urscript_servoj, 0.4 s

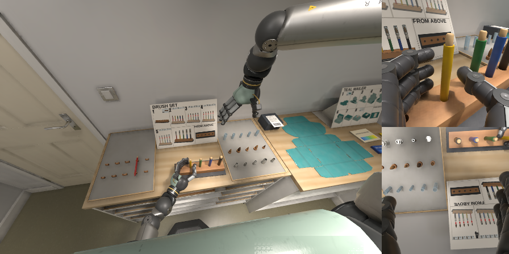R joints -39 140 45 112 -69 32 62, 494 -268 377, 0 0 -100, 0 100 0, 126, tips 0 -75 145, 23 74 147, 0 74 147, -23 74 147. L joints -25 -6 -10 96 -31 11 72, 446 -52 86, 79 -62 0, -62 -79 0, 29, tips 0 24 145, 23 -23 146, 0 -22 146, -23 -23 147. Torso joints 885. Base. Head -8 48. Camera 131 -13 750, 66 -9 -75, -14 -99 0
servoj([-0.6725, 2.4435, 0.7832, 1.9469, -1.2093, 0.5531, 1.0829]) # right
rq_move(0) # right
set_thumb([0.000, -0.075, 0.145]) # right
set_index([0.023, 0.074, 0.147]) # right
set_middle([0.000, 0.074, 0.147]) # right
set_ring([-0.023, 0.074, 0.147]) # right
servoj([-0.4424, -0.1040, -0.1796, 1.6758, -0.5486, 0.1897, 1.2607]) # left
rq_move(196) # left
set_thumb([0.000, 0.024, 0.145]) # left
set_index([0.023, -0.023, 0.146]) # left
set_middle([0.000, -0.022, 0.146]) # left
set_ring([-0.023, -0.023, 0.147]) # left
set_torso([0.885])
set_base([0.000, 0.000, 0.0000])
set_head([-0.1403, 0.8387])

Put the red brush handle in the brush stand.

servoj([-0.6720, 2.4433, 0.7836, 1.9480, -1.2095, 0.5530, 1.0838]) # right
servoj([-0.4820, -0.0864, -0.1701, 1.7138, -0.5590, 0.1996, 1.2689]) # left
set_index([0.023, -0.022, 0.146]) # left
set_ring([-0.023, -0.023, 0.146]) # left
